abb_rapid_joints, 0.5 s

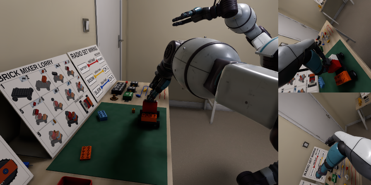R joints 112 120 -36 143 -115 75 -23, 482 -539 450, 97 7 -25, 1 -98 -22, 119, tips 21 -14 152, 30 130 154, 6 130 155. L joints 131 23 -89 109 78 -48 -16, 679 -204 115, 45 -10 -89, 17 99 -3, 13, tips 21 -33 153, 23 -79 155, 9 -55 79. Torso joints 269. Base. Camera 825 539 414, -11 -93 -35, -99 11 4
T_ROB_R: MoveAbsJ [111.7,119.8,-35.5,142.8,-115.1,75.2,-22.9], vmax, fine, tool0;
T_ROB_R: g_MoveTo 119.0;
T_ROB_R: Set_thumb [21.3,-13.6,151.9];
T_ROB_R: Set_index [30.0,129.6,153.6];
T_ROB_R: Set_middle [5.7,130.3,154.5];
T_ROB_L: MoveAbsJ [130.7,23.2,-88.8,109.4,77.9,-47.9,-16.2], vmax, fine, tool0;
T_ROB_L: g_MoveTo 13.4;
T_ROB_L: Set_thumb [20.6,-33.2,152.9];
T_ROB_L: Set_index [23.3,-78.5,154.6];
T_ROB_L: Set_middle [8.9,-55.3,78.8];
Set_torso [268.7];
Set_base [0.0,0.0,0.0];

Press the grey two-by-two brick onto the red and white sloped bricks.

T_ROB_R: MoveAbsJ [111.6,119.7,-35.5,142.7,-115.2,75.2,-22.9], vmax, fine, tool0;
T_ROB_R: Set_thumb [21.2,-13.5,151.9];
T_ROB_R: Set_index [30.0,129.5,153.6];
T_ROB_L: MoveAbsJ [130.1,23.2,-89.1,109.3,77.2,-47.6,-16.2], vmax, fine, tool0;
T_ROB_L: g_MoveTo 0.0;
T_ROB_L: Set_thumb [24.6,-58.2,145.9];
T_ROB_L: Set_index [27.3,-53.9,146.3];
T_ROB_L: Set_middle [8.9,-56.3,78.9];
Set_base [0.0,0.1,0.0];
